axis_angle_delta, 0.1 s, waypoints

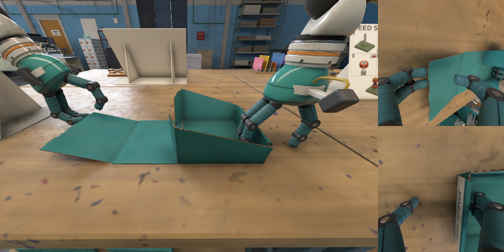R 406 -173 897, 0 3 -100, -1 100 3, 90, tips 0 -54 145, 12 53 147, -12 53 147. L 487 244 918, 0 -52 -85, 0 -85 52, 44, tips 0 31 130, 12 -30 131, -12 -30 131. Base. Head 0 32. Camera 197 -1 1066, 85 0 -53, 0 -100 0

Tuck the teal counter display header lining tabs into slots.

right position: 0.0 0.0 -1.0; rotation: -0.85 0.12 -0.50 1.4; gripper: 9.1; thumb: 0.0 0.0 0.0; index: 0.0 0.2 0.1; middle: 0.0 0.2 0.1
left position: 0.1 -1.6 4.1; rotation: -1.00 0.06 0.01 1.0; gripper: 4.4; index: 0.0 0.0 0.1; middle: 0.0 0.0 0.0
base: 0.0 0.0 0.0
head: -0.7 -0.3
